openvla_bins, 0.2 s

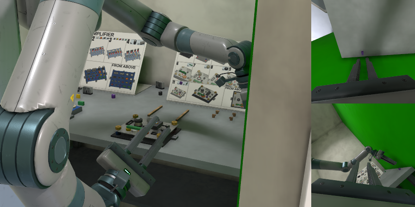R 9 58 915, 54 -66 53, 71 69 13, 30. L 328 100 1121, 31 93 19, 33 -30 90, 21. Base. Camera 512, 1 -95 -31

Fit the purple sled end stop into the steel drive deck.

128 128 128 128 128 128 60 128 136 131 128 130 129 42 128 128 128
